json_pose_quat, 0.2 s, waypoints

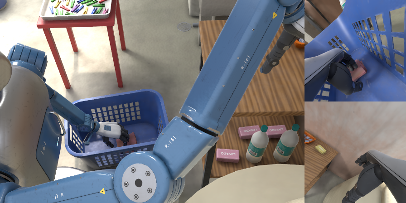R 862 24 1228, 0 0 -100, 100 0 0, 136, tips 21 -16 175, 30 148 177, 6 149 178, -18 150 173, -40 147 146. L 236 523 50, 16 1 -99, -99 -5 -16, 56, tips 21 -28 177, 30 -105 178, 6 -106 178, -18 -106 172, -39 -109 155. Camera 538 -541 1830, -4 61 -79, 100 1 -5
{"right": {"position": [0.862, 0.024, 1.228], "rotation": [0.000, -0.707, -0.707, 0.001], "gripper": 0.136, "thumb": [0.021, -0.016, 0.175], "index": [0.030, 0.148, 0.177], "middle": [0.006, 0.149, 0.178], "ring": [-0.018, 0.150, 0.173], "little": [-0.040, 0.147, 0.146]}, "left": {"position": [0.236, 0.523, 0.050], "rotation": [0.059, -0.724, 0.686, -0.053], "gripper": 0.056, "thumb": [0.021, -0.028, 0.177], "index": [0.030, -0.105, 0.178], "middle": [0.006, -0.106, 0.178], "ring": [-0.018, -0.106, 0.172], "little": [-0.039, -0.109, 0.155]}}

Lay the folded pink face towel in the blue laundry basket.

{"left": {"position": [0.233, 0.523, 0.051], "rotation": [0.050, -0.724, 0.686, -0.047], "index": [0.030, -0.106, 0.178], "ring": [-0.018, -0.106, 0.173]}}
